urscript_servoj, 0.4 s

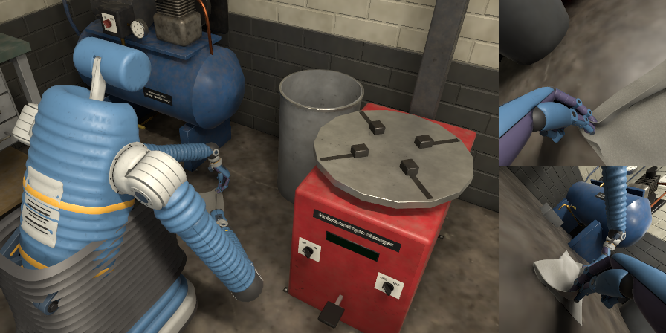R joints 41 26 -59 82 -57 -4 81, 665 18 27, 40 34 -85, 57 64 52, 0, tips 7 40 142, 23 39 141, 6 50 146, -9 36 57. L joints 70 11 -48 37 55 -59 -34, 869 157 28, -34 19 -92, -60 71 37, 0, tips 15 -38 143, 26 -46 144, 7 -43 143, -9 -36 57. Torso joints 30. Camera -512 -952 1584, 66 43 -62, 54 -84 -1
servoj([0.7193, 0.4459, -1.0226, 1.4287, -0.9958, -0.0658, 1.4155]) # right
rq_move(255) # right
set_thumb([0.007, 0.040, 0.142]) # right
set_index([0.023, 0.039, 0.141]) # right
set_middle([0.006, 0.050, 0.146]) # right
set_ring([-0.009, 0.036, 0.057]) # right
servoj([1.2270, 0.1840, -0.8429, 0.6517, 0.9646, -1.0302, -0.5931]) # left
rq_move(255) # left
set_thumb([0.015, -0.038, 0.143]) # left
set_index([0.026, -0.046, 0.144]) # left
set_middle([0.007, -0.043, 0.143]) # left
set_ring([-0.009, -0.036, 0.057]) # left
set_torso([0.030])

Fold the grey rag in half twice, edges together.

servoj([0.7273, 0.4431, -0.9927, 1.3890, -0.9559, 0.0752, 1.4536]) # right
rq_move(254) # right
set_thumb([0.019, 0.081, 0.131]) # right
set_index([0.017, 0.023, 0.132]) # right
set_middle([0.004, 0.022, 0.129]) # right
set_ring([-0.009, 0.035, 0.058]) # right
servoj([1.2387, 0.1690, -0.8447, 0.6151, 0.9640, -1.0303, -0.6036]) # left
set_thumb([0.019, -0.081, 0.131]) # left
set_index([0.016, -0.023, 0.131]) # left
set_middle([0.004, -0.023, 0.129]) # left
